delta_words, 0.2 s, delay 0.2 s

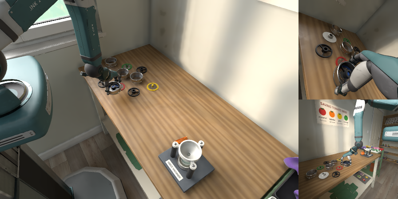R -197 652 717, 0 100 1, 42 -1 91, 76, tips 16 0 125, 21 91 126, 4 92 126. Camera 718, 0 72 69, 100 0 0

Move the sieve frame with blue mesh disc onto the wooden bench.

R right 17 down 12 near 38 cw 4 close 15t500508501i499495500m500497500
